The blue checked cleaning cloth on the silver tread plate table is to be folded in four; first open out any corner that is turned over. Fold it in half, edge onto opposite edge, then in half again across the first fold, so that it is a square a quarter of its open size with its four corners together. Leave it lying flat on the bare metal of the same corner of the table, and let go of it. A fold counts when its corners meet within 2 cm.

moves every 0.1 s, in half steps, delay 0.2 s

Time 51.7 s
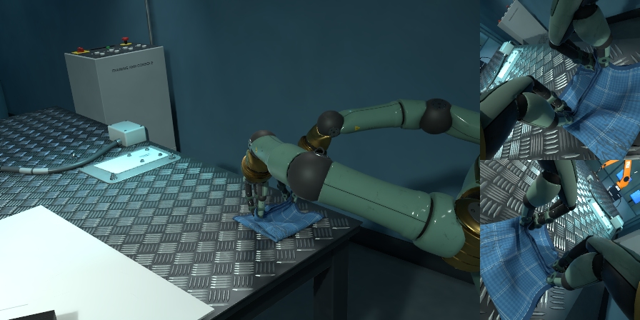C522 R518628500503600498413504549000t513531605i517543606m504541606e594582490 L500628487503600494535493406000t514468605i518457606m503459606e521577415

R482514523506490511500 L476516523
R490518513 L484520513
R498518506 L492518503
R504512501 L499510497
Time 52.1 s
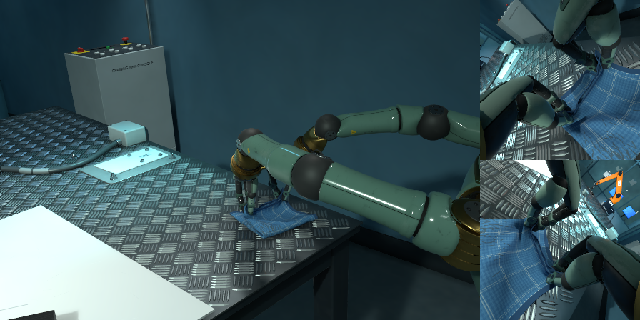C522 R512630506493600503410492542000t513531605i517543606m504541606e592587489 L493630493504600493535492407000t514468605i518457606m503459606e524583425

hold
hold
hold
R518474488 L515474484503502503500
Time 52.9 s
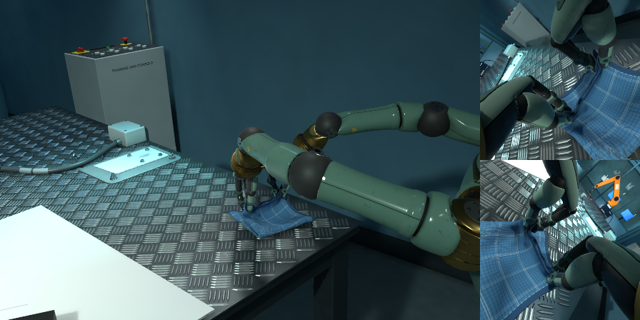C522 R514623502491600504410491542000t513531605i517543606m504541606e596580492 L496623489501600498534498406000t514468605i518457606m503459606e521576415

R554444446500502500500 L555444438507502503500
R553454448502502501500 L555456438508504501500
R551464449501502503500 L552466441506504500500
R546476456 L547476448506504500500
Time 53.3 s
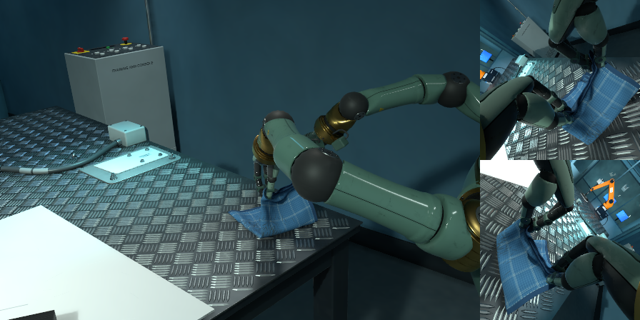C522 R523612492490599505410489543000t513531605i517543606m504541606e603569494 L506612478498600504532505405000t514468605i518457606m503459606e521570401

R538484464500502500500 L539484457506504502500
R523492479 L525492476504502501500
R511498494
hold
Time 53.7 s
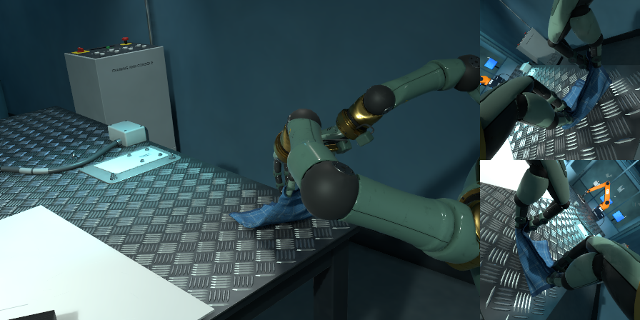C522 R532607483489599506411487544000t513531605i517543606m504541606e609561493 L515607468497599510529510405000t514468605i518457606m503459606e523570387

hold
hold
hold
hold
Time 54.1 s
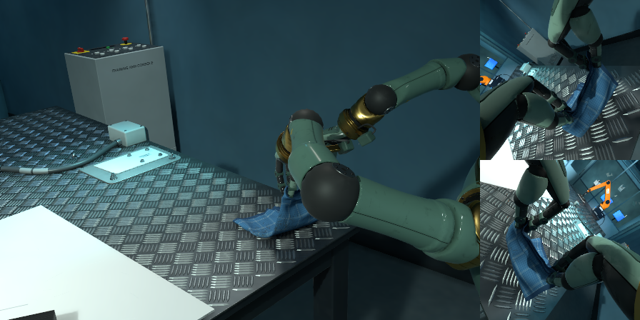C522 R532607483489599506411488544000t513531605i517543606m504541606e609561493 L515607468497599510530510405000t514468605i518457606m503459606e523570386

hold
hold
hold
R491508512499500497500 L488502514496500499500
R478516522498502495500 L470506531494500500500
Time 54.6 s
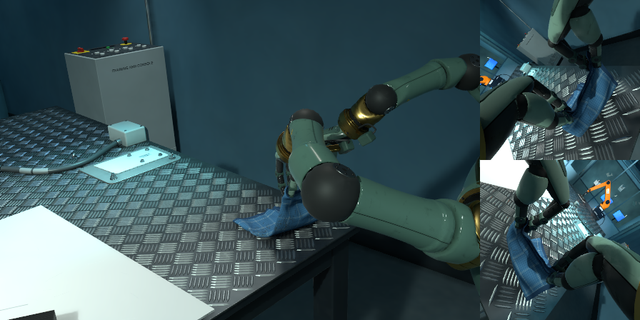C522 R532607483489599506411488544000t513531605i517543606m504541606e609561493 L515607468497599510530510405000t514468605i518457606m503459606e523570386

R470524531498502495500 L461512543492500499500e490506558
R467528534498500495500 L457518548492500499500e491510565
R469532535498500495500 L458526546494498500500
R470534531497502497500 L461530543494498500500
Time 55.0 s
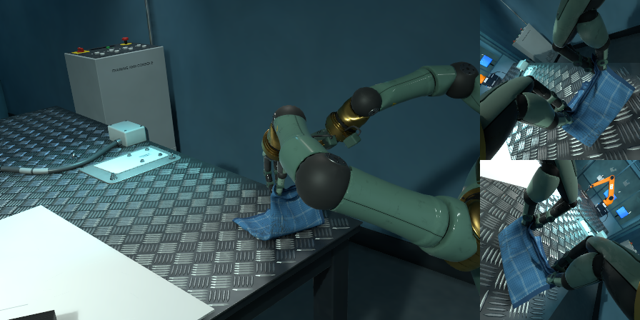C522 R526611488493600504411492545000t513531605i517543606m504541606e605565493 L508609475499600505530505405000t514468605i518457606m503459606e522569394

R473534530497502497500 L465536540494498500500
R475538529498502495500 L465544538494500500500
R480540524500502496500 L470546531494500500500
R483540521500502496500 L474546526494498500500
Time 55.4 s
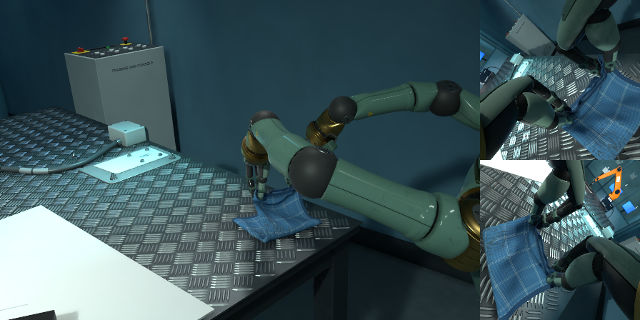C522 R519618495497600501411497546000t513531605i517543606m504541606e599573491 L500616484501600499530499405000t514468605i518457606m503459606e521572407

R487534516498502495500 L482540519494498500500
R494528510 L488534513494498500500
R503518503 L496520505
R508506501500500500500
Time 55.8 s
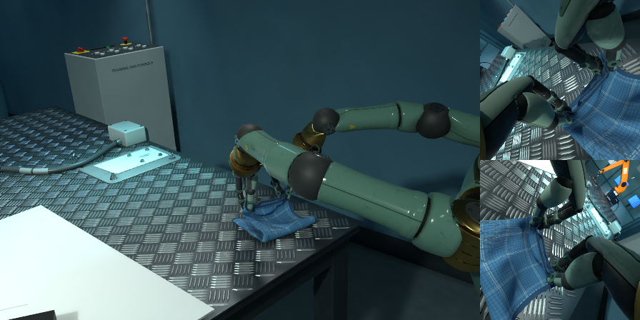C522 R514626499501600499412502548000t513531605i517543606m504541606e592582486 L494626490503600494531493405000t514468605i518457606m503459606e522578419

hold
hold
R509510499 L499510502
R507520503 L495520507
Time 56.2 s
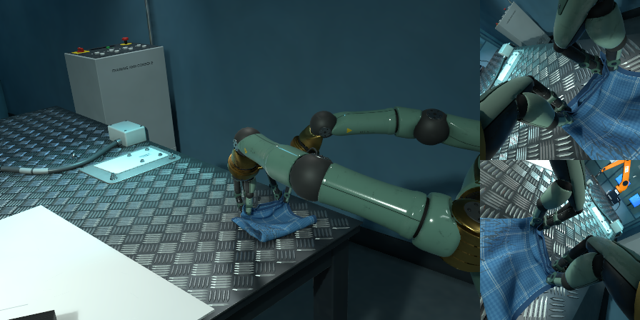C522 R514627499502600499412502548000t513531605i517543606m504541606e590585483 L494627490503600493531492405000t514468605i518457606m503459606e523580421

R507522505 L494522509
R510518502 L498518506t500489496
R511510500t500508497i500495498m499500498 L500510500t500493497i499504498m500500499
R512502498t500501498i500502499m499506499 Lt499499499i500497500m500494500
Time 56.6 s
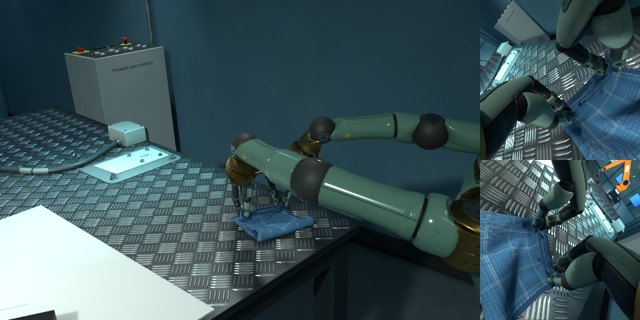C522 R513631500502600499412502548000t513531605i517544606m504541606e590587483 L492632492503600493531492405000t514468605i518457606m503459606e524584425

Rt499496499i500507499m500510499 Lt499504499i500492500m500491500
Rt499495500i500507499m500510500 Lt499505500i500491500m500491500
R510500497t499495500m500506500 Lt499505500
Rt500498500 Lt500502500i500497500m500498500
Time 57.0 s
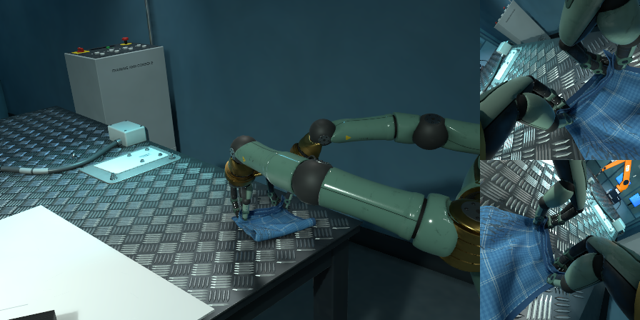C522 R514632500502600499412502548005t513530604i518548605m503548605e590588484 L491632492503600493531493405005t513470604i518453606m503452605e524584425

hold
R510500497t500497500i500502500m500503500 Lt500503500i500498500m500498500
R506500500503500503500 L504498500502500501500
R504498501504500506500t500495500i500504500m500504500 L503498503506500502500t500503500i500497500m500497500
R503498503503500508500i500504500m500503500 L502498505506500502500t500504500i500496500m500496500
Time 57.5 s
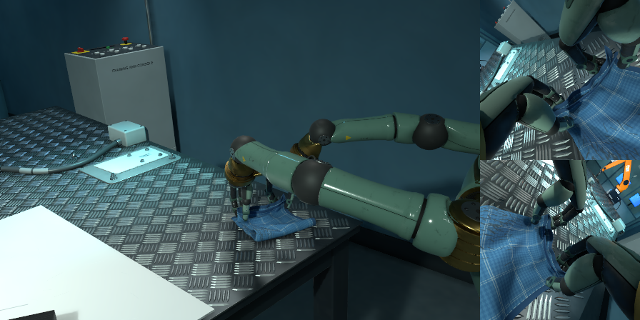C522 R513632501501600499412502548015t513526604i518553605m503553605e590588484 L491632492503600493531493405014t513474605i518447606m503447605e524584425

R503498503503500510500t500496500i500505500m500504500 L500496504506500502500
R502498505504500510500t500496500i500504500m500504500 L501498507506500502500t500505500i500495500m500495500
R500498504505500509500t500496500i500504500m500504500 L502498505506500502500t500503500i500497500m500497500
R501500503505500509500t500495500i500504500m500504500 L500498504506500502500t500505500i500495500m500495500
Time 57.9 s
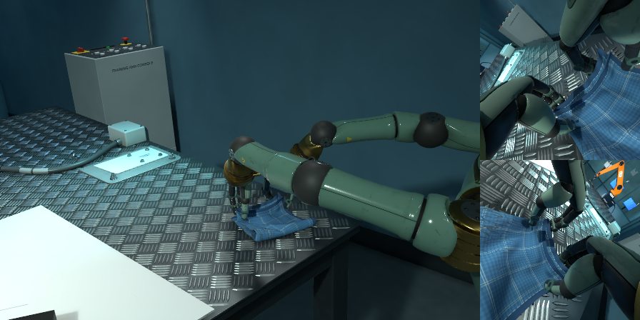C522 R512631502495600502412495548024t513521604i518558605m503558605e591587486 L490631495501600497531497405023t512478605i518443606m503443605e524585426

R502500501503500508500 L501498503506500502500
R504498501502500505500
hold
hold
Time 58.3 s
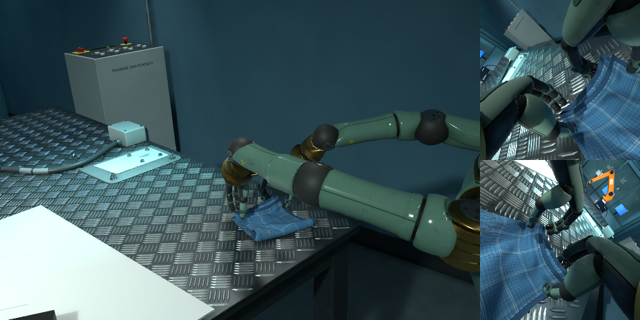C522 R510631503490599505413489547033t512516604i518562605m503562605e592587487 L489631496500600501531501405032t512483605i518438606m503438606e524586427

L506500496
hold
hold
R510498497504500506500t500503500i500498500m500498500 L509486493506502502500i500501500
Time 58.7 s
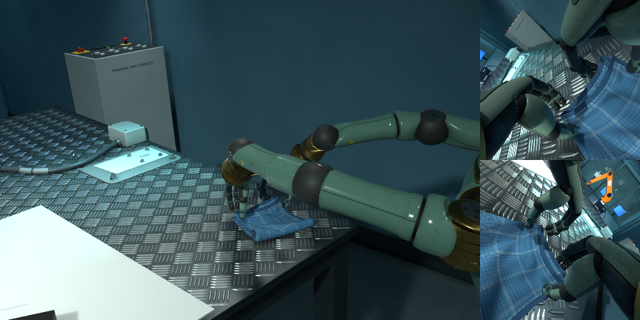C522 R510631503490599506413488547034t512516604i518563605m503562605e592587487 L489631496500600501531501405034t512484605i518437606m503437606e524586427

R513498494507500509500t500504500m500499500 L514476486511504504500
R516498493505498509500t500503500i500498500m500498500 L527482476507512503500
R516498493502498505500m501500500 L539494468502518501500i500499500
R512500496t501505499i500497500m500498500 L541500467500520500500e484504459
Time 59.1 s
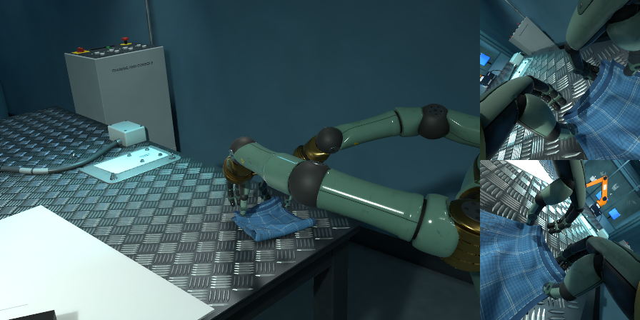C522 R511631503485599509413483547030t513519604i518561605m503561605e593584489 L490629495498600506529506404033t512484605i518438606m503437606e522584422

R510500496t500504500i500496500m500496500 L538502470498518499500
R510502497499500497500i500496500 L525510480
R509500499496500494500t500502500i500496500m500492500 L513518490498504499500
R506498500491502486500t500503500i500496500m500496500 L506524496496502499500
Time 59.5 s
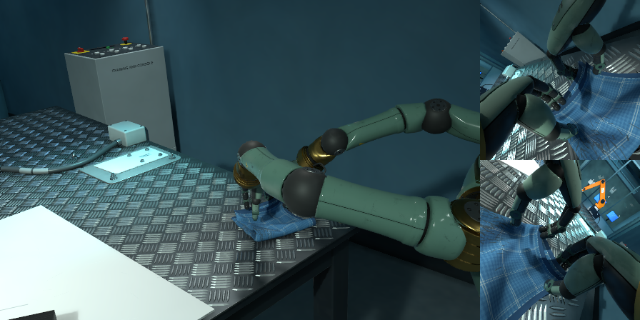C522 R512631502484598509413482546023t513522604i518558605m503558605e595582491 L498629489499600506516506401034t512484605i518437606m503437606e519582412

R505500498488502480500i500496500m500496500 L505526498
R509502493493500486500t500503500i500496500m500496500 L505522498498500499500
R512502492498500495500t500503500i500496500m500496500 L505514498
R512498496i500496500m500496500
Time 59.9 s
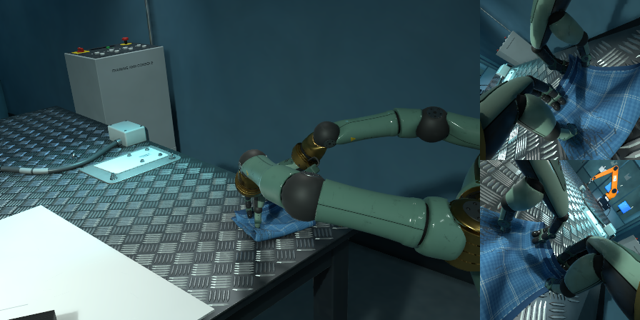C522 R512631502495600503412494548015t513525604i518553605m503553605e592585488 L498634488500600504515504401034t512484605i518437606m503437606e518583412

Rt500503500i500495500m500496500 L504502500
R509500499t500503500i500495500m500496500
Rt499503500i500495500m500495500
Rt499503500i500495500m500495500 Lt501500500
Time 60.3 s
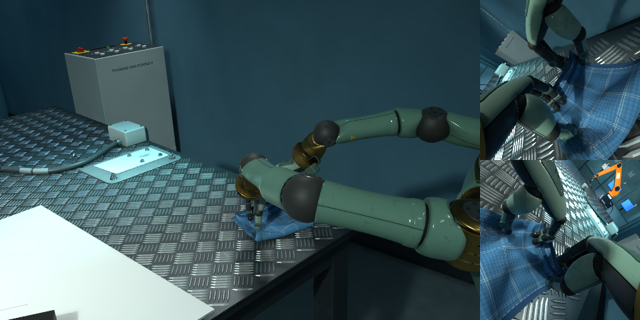C522 R513631502496600503412495548007t513528604i518548605m503547605e592585487 L498635488500600504515504401034t512484605i518437606m503437606e518584412

Rt500503500i500495499m500495500
Rt500504500i500494498m500495500
Rt500505500i500494498m500495500
Rt500506500 Lt501500500
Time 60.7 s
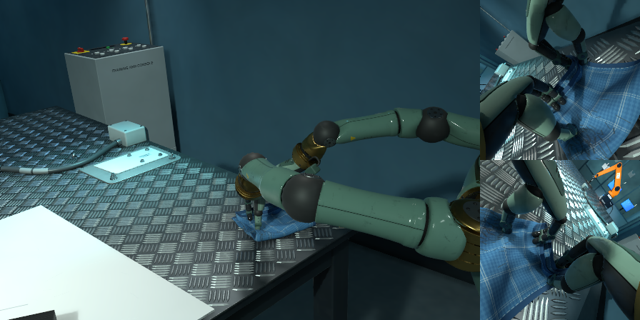C522 R513631502496600503412495548000t513530605i518543605m503542606e592585487 L498635488500600504515504401034t512484604i518437606m503437606e518584413

Rt500502499
Rt500507498i498498499m500496498
R510498497t501511496i498495498m501496497
Rt501513497i498494498m501496498
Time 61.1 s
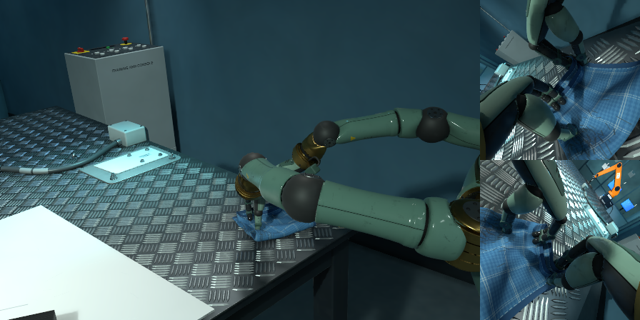C522 R513631502496600503412495548000t512530605i519542605m503539606e592585487 L498635488500600504515504401034t513484604i518437606m503437605e518584413

Rt501512497 Lm500499499
hold
Ri500492497
Rt502512496
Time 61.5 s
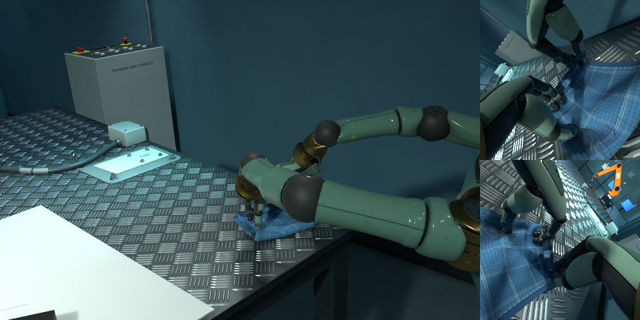C522 R514631502496600503412495548000t512532605i517543606m504539606e592585488 L498635488500600504515504401035t513484604i518437606m503437605e518584413

Lm500500501
hold
Rt501512496
hold
R508498497 L505502498
R512492492498502499500 L505504498
R515492489500506500500
R517500485503506503500
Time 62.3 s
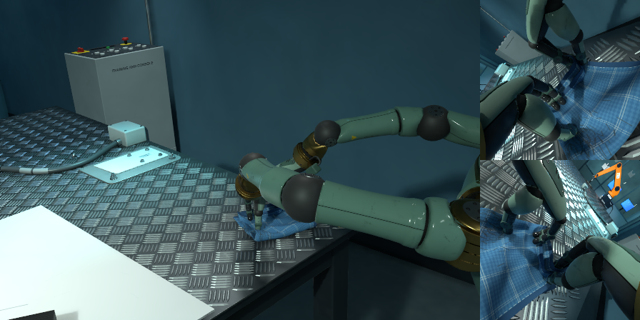C522 R514631501496600502412496548000t513532605i519543606m504539606e592585488 L498635488500600504515504401035t513484604i518437606m503437605e518584412

R516512487504504506500 Lm500501500
R514520493503504508500
R510522496503504508500
R506518496502500505500
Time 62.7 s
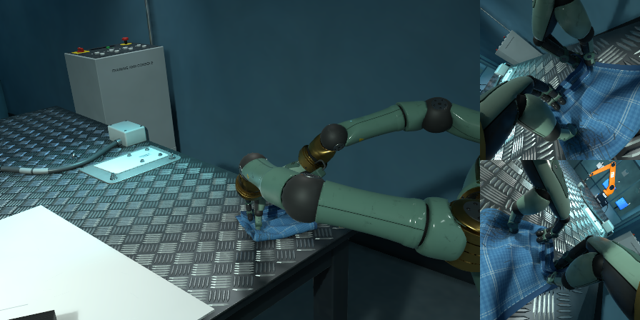C522 R516632499493600505415492551000t513532605i519543606m504539606e594581490 L498635488500600504515504401034t513484604i518437606m503437605e518584412

R505512498501500503500t501510497i498494498m500498498
Rt500505498i499500499m500503499 Lt501501501i499500500
Rt500499499i499505500m500509500
Rt500497499i500508500m500510499
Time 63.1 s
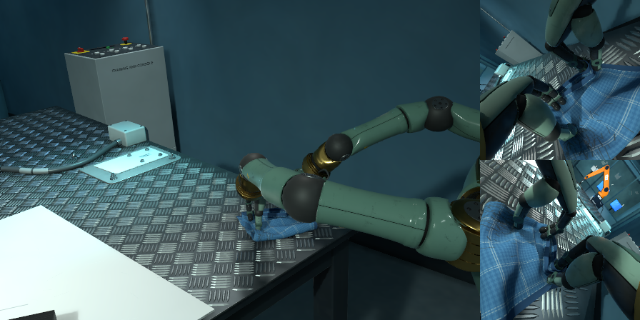C522 R516635498490599506416488552000t513532605i518543606m504539606e595581491 L498635488500600504515504401034t513484604i518437606m503438605e518584412

Ri500510500m500509500 Lm500499499
Ri500509499 Li501500500m500499500
Rt500498500i500505498m500501500
Rt500497500m500501500
